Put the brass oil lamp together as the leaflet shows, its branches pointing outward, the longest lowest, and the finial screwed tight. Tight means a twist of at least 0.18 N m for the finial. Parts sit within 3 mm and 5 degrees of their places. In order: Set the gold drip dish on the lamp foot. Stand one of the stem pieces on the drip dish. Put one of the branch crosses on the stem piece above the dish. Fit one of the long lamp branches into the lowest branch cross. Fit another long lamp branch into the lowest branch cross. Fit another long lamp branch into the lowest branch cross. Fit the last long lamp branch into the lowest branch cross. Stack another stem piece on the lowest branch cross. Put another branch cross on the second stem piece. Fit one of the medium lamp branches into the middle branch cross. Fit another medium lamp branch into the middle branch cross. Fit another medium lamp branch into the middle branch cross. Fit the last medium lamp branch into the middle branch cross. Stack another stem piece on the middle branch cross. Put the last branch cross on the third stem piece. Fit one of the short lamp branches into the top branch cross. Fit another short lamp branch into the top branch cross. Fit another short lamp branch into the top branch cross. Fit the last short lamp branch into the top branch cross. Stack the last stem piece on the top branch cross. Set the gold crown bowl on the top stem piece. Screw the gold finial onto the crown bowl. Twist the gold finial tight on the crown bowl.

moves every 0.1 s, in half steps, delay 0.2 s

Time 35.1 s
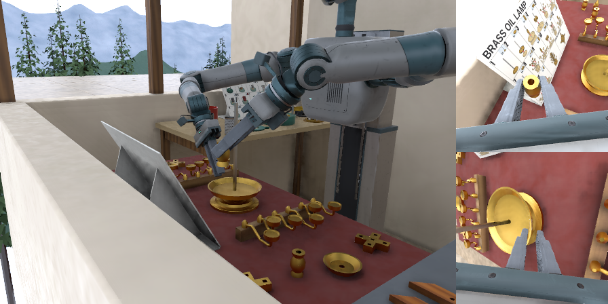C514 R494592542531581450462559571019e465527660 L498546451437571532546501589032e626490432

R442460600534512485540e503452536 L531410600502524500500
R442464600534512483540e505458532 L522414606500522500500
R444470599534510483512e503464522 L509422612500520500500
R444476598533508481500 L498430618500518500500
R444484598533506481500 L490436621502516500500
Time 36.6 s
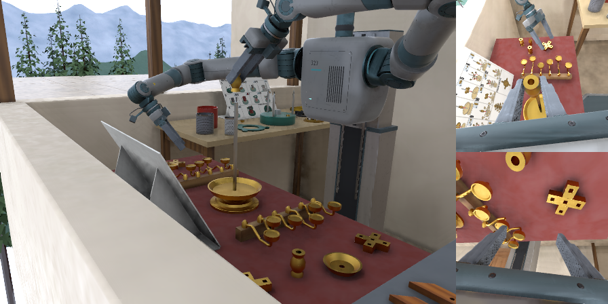C514 R456590605564577501489508599100e466518668 L506517520449571549570501571032e613463442

R479546546513498490500
R489530524
R498514510
hold
hold
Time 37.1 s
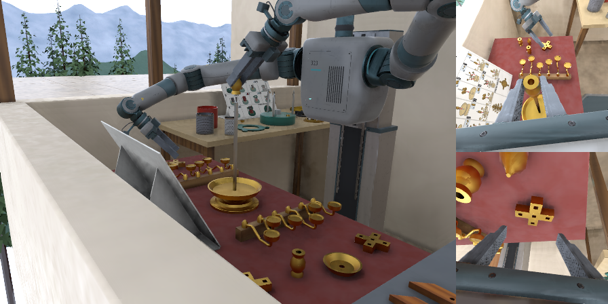C514 R450598615570571508489500599100e465523662 L506518520449571549570500571032e613464442

R502498500500500500500
R502498500
hold
hold
hold
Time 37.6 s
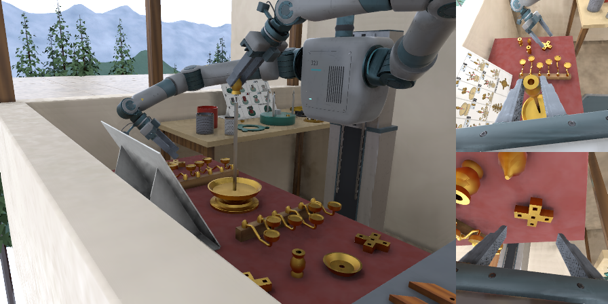C514 R450599615570571508488500599100e465523662 L506518520449570549570500571032e613464442

L504498499
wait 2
L506500497
L508504497
L508508497
L506510499
L504512499
L502512500
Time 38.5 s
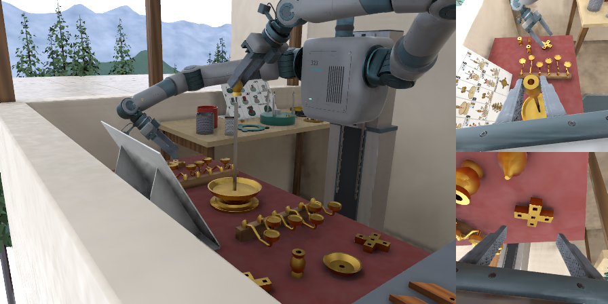C514 R450599615570571508488500599100e465523662 L506519520449570549570501571032e613464442

L502508500
hold
L504500501
hold
hold
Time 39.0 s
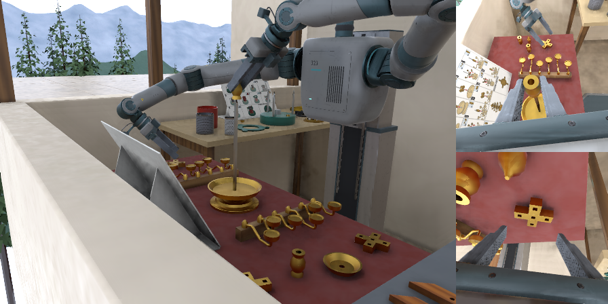C514 R450599615570571508488500599100e465523662 L506522520449570549570500571032e613465441

hold
R502514500 L502512500
R504532497 L502532502
R504544497 L502554502
R503544495 L502572500
R504536497e496516474 L504588499e479534495
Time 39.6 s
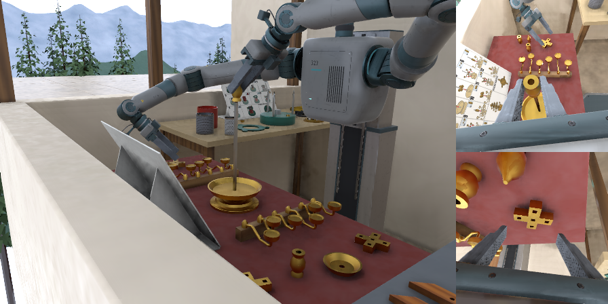C514 R450603615570571508488500599100e465526660 L506525520449570549570500571032e612467441

R504526497 L504600499e477536493
R502512500 L504606499e471540496
R502504502500500502460 L504608499e467544497
R502500502502500500460 L504610501e465546497
R502496500502500500460 L504610501e465550497
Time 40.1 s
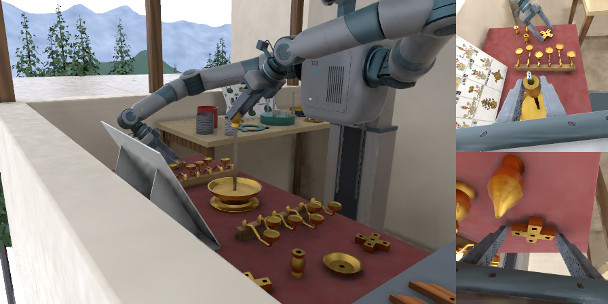C514 R450610614570571508488500599100e465528658 L506547520449570550570500571032e606475440

R502496498500500500490 L504610499e464554499
R502498500500500500490 L504610499e471576494
R502496500500500500490 L504608499e478596491
R504494499 L504606501
R504474499 L504592499
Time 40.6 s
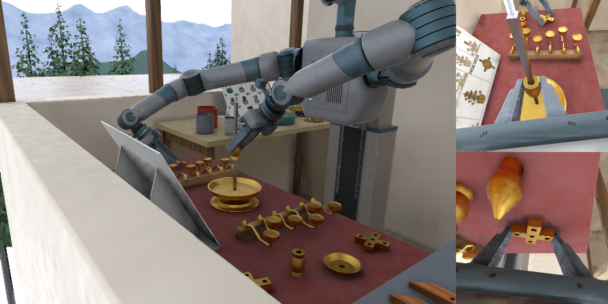C514 R450610614570571508488500599080e465528658 L506573520449571550570500571032e600490438

R504450497 L504574501
R507416491500502500500 L504552501
R515392481500508500500 L504536501500500500520
R527382462500514500500 L504518499
R538386444500522500500
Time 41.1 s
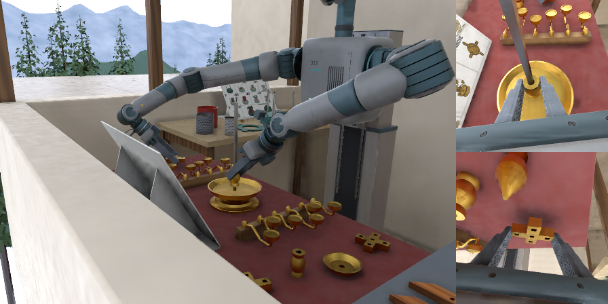C514 R450603614570571509489499599080e464525660 L506591520449571550570500571032e598504438

R547396426500528498500
R554404413500532498500e502468516
R557410406498534498500e500464510
R559412406498534498500 L506496499
R559414406498536498500 L515484490
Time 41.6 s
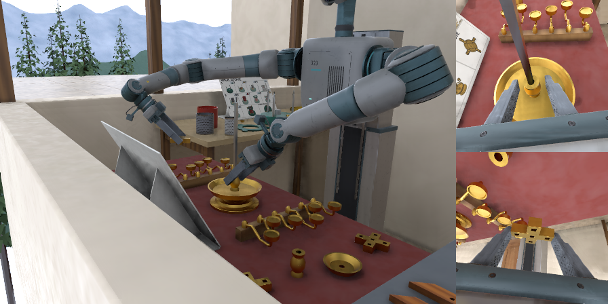C514 R460577599570571495508499600080e465513669 L506593520449571550570500571052e598506438

R559412406500536498500 L527468478
R556412404500536498500 L546456457498500498500e554460484
R556412404500534498500 L564456440493502493470e576458478
R556412404498536498500 L580474425488506488500e582460479
R556412404498536498500 L591494417483510484500e580468484
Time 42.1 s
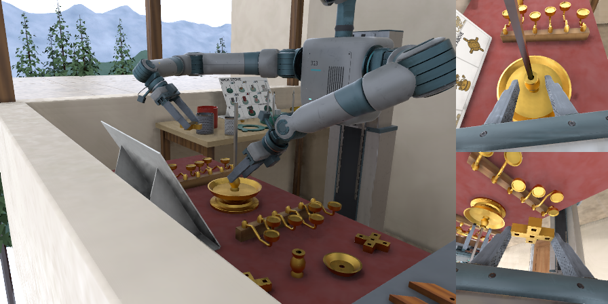C514 R472558578566572476535499594080e466506670 L511588514450571549570500571051e608499435

R555412407498536498500 L596510413481512481500e577476486
R555412407498534498500 L595514409479514479500e573482489
R554412405498534498500 L595518407477514479500e571498491
R554414405498536498500 L595518407477512479500e572510493
R555414407498536500500 L595518407477512479500
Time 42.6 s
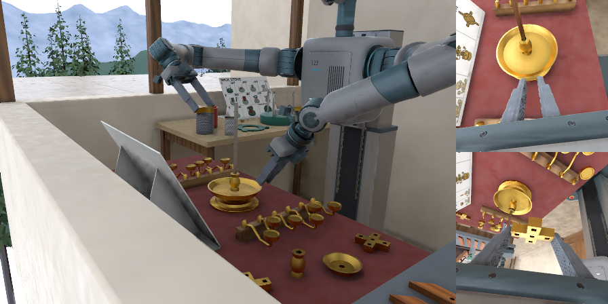C514 R485539557557571459559499581080e465497666 L531587495463583542575500566022e627494432

R557416406498534500500e496436446 L590520412477512481500
R558422402498530500500e496434434 L572526430481510485500e540510498
R560434400498526498500e496436422 L551532452486506488500e524524498
R563460397498518498500e496448410 L528524473e510524498
R564484399498510498500 L510512488
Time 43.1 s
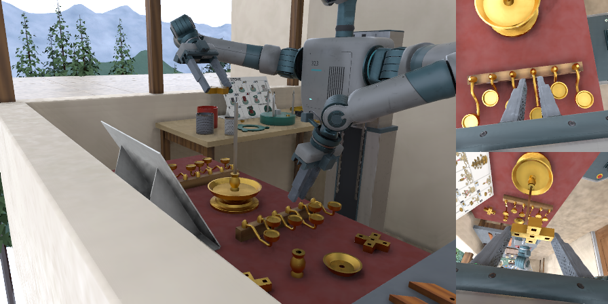C514 R497522535544571446577500563080e464484654 L550592476478593530581500559022e640497431

R552512419
R536528446
R518526473498502500500
hold
hold
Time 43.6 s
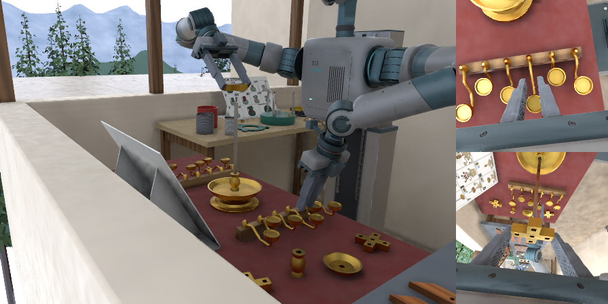C514 R509522517542571443581499558080e463479639 L553595474480594529581499558022e641498431

hold
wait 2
R500498502 L500498502
R498498502 L499498504
hold
hold
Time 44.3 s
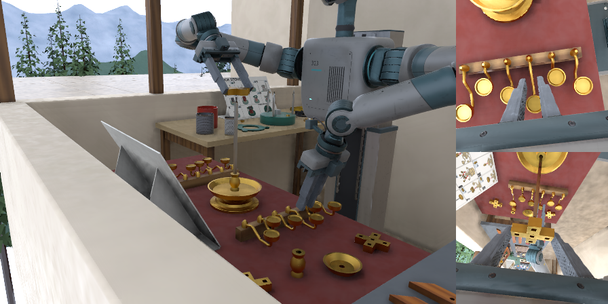C514 R509523516541571443582500558080e463479638 L553595474480594528581499558022e641498431

hold
hold
R501500506
R503504506500500502500
R503508506
R503508504
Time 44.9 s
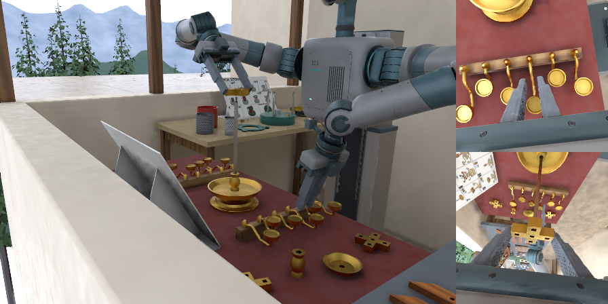C514 R509524516541571443582500558080e463480638 L552595474480594528581499558022e641498431

R503510504
R501510504
hold
hold
hold
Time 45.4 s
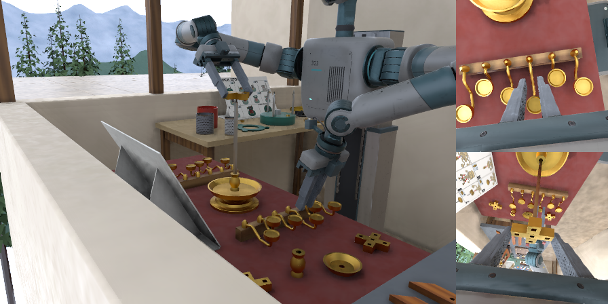C514 R509527517541571443582500558080e463481638 L552595474480594528581499558022e641498431

hold
hold
R503496504
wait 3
R501512504 L497512507498500500500
R500530502500502500500 L494528511
R500550502 L492540515
R500564502e495526493 L490540514
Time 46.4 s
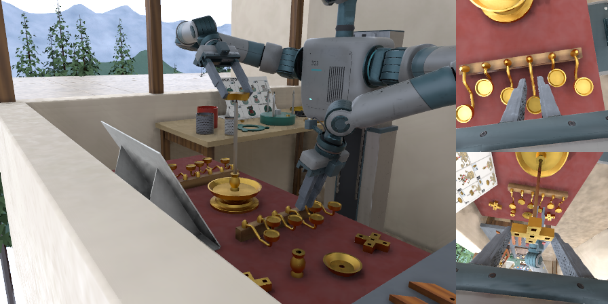C514 R509528517540571443582500558080e463482638 L552596474480594528581500558022e639499431

R502582502 L494534513
R502594502 L495524509
R502604502 L499514506
R502604502 L499504504498502500478
R502604502e494554487
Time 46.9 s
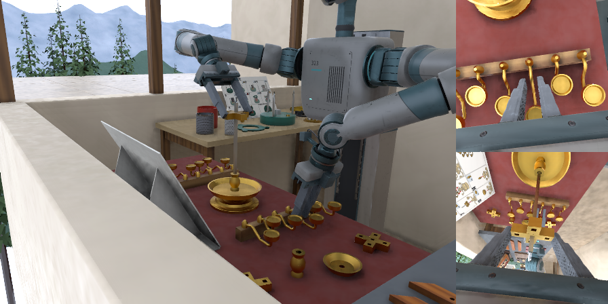C514 R509543517540571443582500557080e461488638 L550604477480594528581500558022e635502431

R502604502e496552484
R502604502
R502600502 L502498502
R502586502
R502568502 L502496502
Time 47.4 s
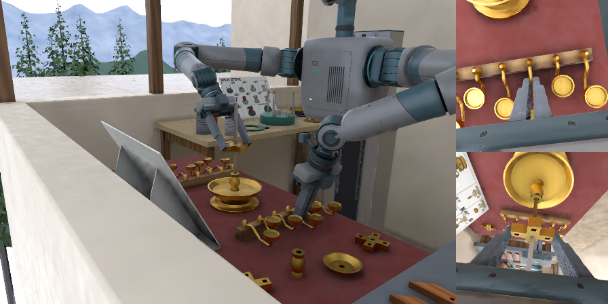C514 R509570517540571443582500557080e460503635 L550605477481594527582500558006e634503431

R502548502 L502482502
R502532502500500502516 L500464502
R502516502 L500442502502498502500e509472503
Re501502492 L499428506502496500500
R501502504 L491420520500484500500
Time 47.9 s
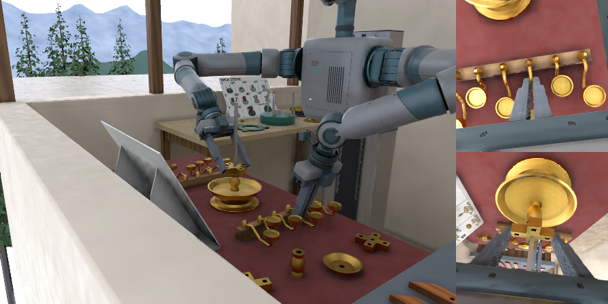C514 R509584517540572443582500557094e460510633 L550601477480594527582500558006e636500431

L483420537500474500500
L477442548498464500500
R499496504 L474462553500458500500
R494484513 L472476555500456500500
R484470527 L472480557500456500500
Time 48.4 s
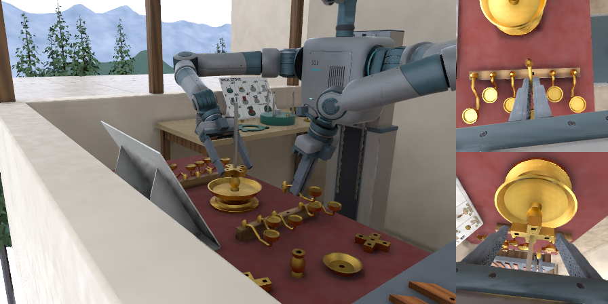C514 R509584517540572443582501557096e460509633 L547586482476594524572501569006e635493431

R468460545502500502500 L474482557500454500500
R451458562505500503460 L474482557500454500500
R434478573511500506460 L474482555500454500500
R421502579516500510460e506486556 L474484557500456500500
R413522578518498511462e505486546 L474484555502456500500e413492523
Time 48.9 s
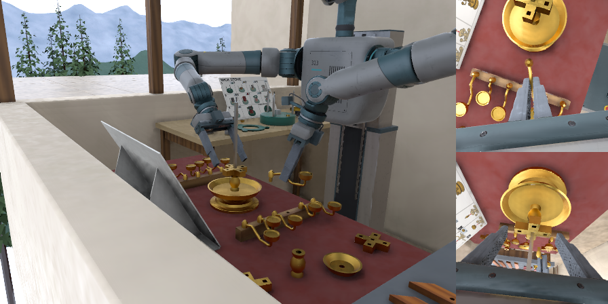C514 R503578524539573443582501557092e460506642 L541582494470594514544501590006e622490433

R409530579520498513500 L476482554502456500500
R411530578520500515500 L476480554500454500500
R411532580520500515500 L478484554500454500500
R409530581520500515500 L476484554500454500500
R411530578522500515500e505490517 L478482554500456498500e400490550
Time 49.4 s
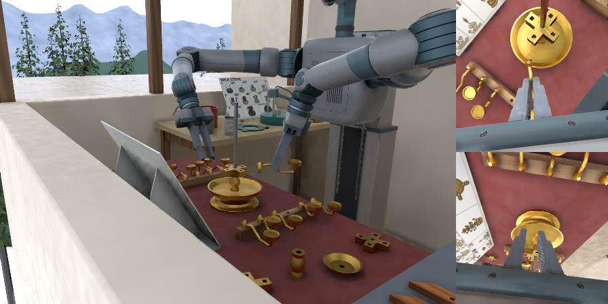C514 R482583543531584455582501558023e462503656 L534578507467594502506500600006e598489439

R412530576522500515500e504490512 L478482554500456498500e401484555
R419532569520500513500e501494508 L478482552500454500500e406484559
R438536556516500510500e500504502 L478482552500454500500
R459536539509500509500 L480484554500456500500
R481524519505500505500 L480488552500458500500
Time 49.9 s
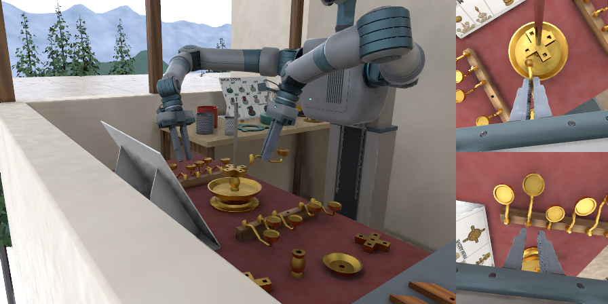C514 R463590558523592468582500558023e463502660 L529575518469595491474500597006e580486449

R493510507 L478496544500460500500
L478514526500470500500
L479530509500482500500
L488528498
hold
